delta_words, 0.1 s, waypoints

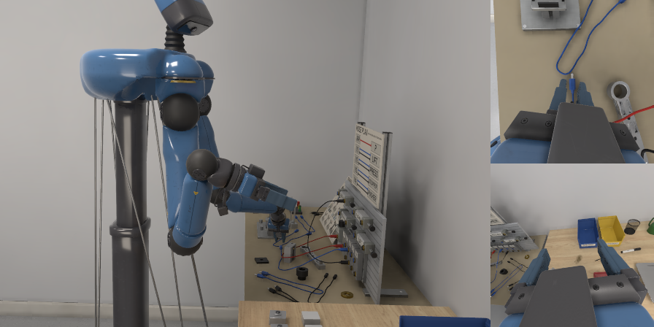R 108 288 1176, 92 37 12, 13 0 -99, 94. L 186 732 2206, 13 84 53, 97 0 -25, 24. Base. Camera 785, 1 17 99, 100 -3 0

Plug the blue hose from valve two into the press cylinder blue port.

R right 0 tipleft 1 L right 4 down 25 away 4 tipaway 0 B500500500
